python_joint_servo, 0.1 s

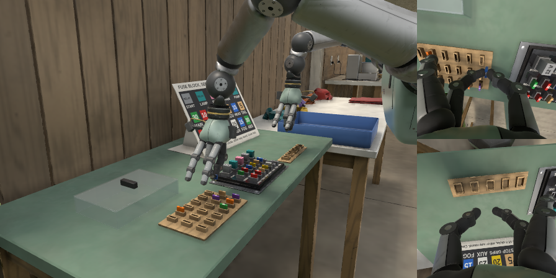R joints 127 62 -121 130 -74 15 76, 416 -269 101, 2 12 -99, 18 98 12, 20, tips 0 -20 145, 23 96 135, 0 18 146, -23 103 129. L joints 119 27 -127 102 -68 16 -120, 545 201 65, 3 12 -99, -17 -98 -12, 0, tips 0 8 144, 23 -89 139, 0 -8 145, -23 -89 139. Torso joints 681. Base. Camera 262 951 373, 36 -90 -26, -93 -37 -1
right.servo_j([2.213, 1.078, -2.118, 2.266, -1.288, 0.270, 1.334])
right.gripper.move(0.020)
right.move_thumb(0.000, -0.020, 0.145)
right.move_index(0.023, 0.096, 0.135)
right.move_middle(0.000, 0.018, 0.146)
right.move_ring(-0.023, 0.103, 0.129)
left.servo_j([2.069, 0.467, -2.218, 1.778, -1.190, 0.276, -2.095])
left.gripper.move(0.000)
left.move_thumb(0.000, 0.008, 0.144)
left.move_index(0.023, -0.089, 0.139)
left.move_middle(0.000, -0.008, 0.145)
left.move_ring(-0.023, -0.089, 0.139)
torso.move(0.681)
base.move(0.000, 0.000, 0.000)

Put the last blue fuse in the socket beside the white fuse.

right.move_thumb(0.000, -0.019, 0.144)
right.move_index(0.023, 0.100, 0.132)
left.servo_j([2.083, 0.423, -2.150, 1.854, -1.210, 0.270, -1.970])
left.move_thumb(0.000, -0.012, 0.132)
left.move_index(0.023, -0.082, 0.143)
left.move_middle(0.000, 0.024, 0.125)
left.move_ring(-0.023, -0.082, 0.143)
